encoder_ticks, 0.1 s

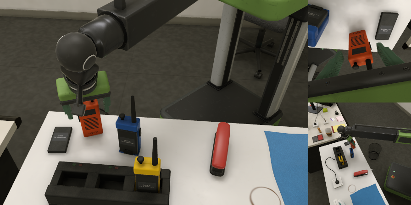R joints -15 339 -17 -103 126, 845 130 906, -14 -34 -93, 92 -39 0, 84. Torso joints 645. Camera 1072 664 1453, -47 -56 -68, -76 64 1
1882,339,1852,878,3479,84,645

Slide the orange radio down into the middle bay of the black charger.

1891,329,1847,881,3471,84,645
